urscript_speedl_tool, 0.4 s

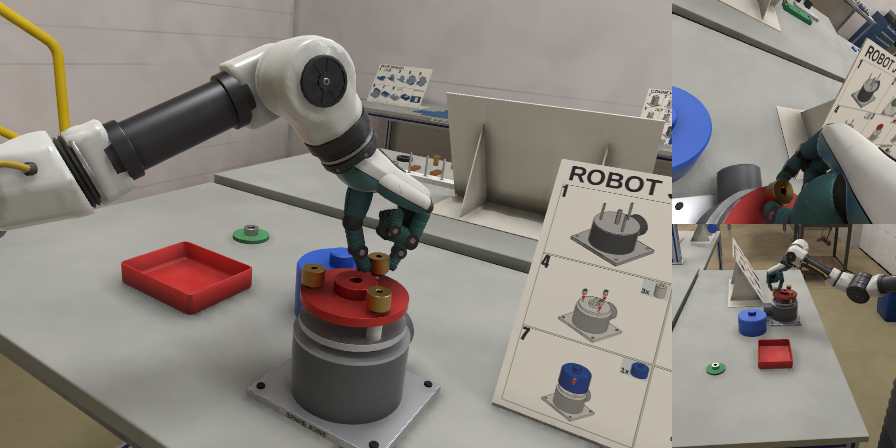R 67 235 557, 0 100 1, 92 -1 39, 10, tips 16 29 124, 16 63 125, 6 45 63, -10 42 56, -22 42 51. Base. Camera 387, 3 33 94, 100 -8 0

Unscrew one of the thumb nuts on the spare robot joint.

speedl(in_tool([-0.001, -0.001, 0.000, 0.00, 0.00, 0.00]), a=5)
rq_move(214)
set_thumb([0.004, -0.029, 0.005])
set_index([-0.005, 0.036, 0.008])
set_middle([0.000, -0.001, 0.004])
set_ring([0.004, -0.005, 0.004])
set_little([0.000, 0.000, 0.000])
set_base([0.000, 0.000, 0.000])
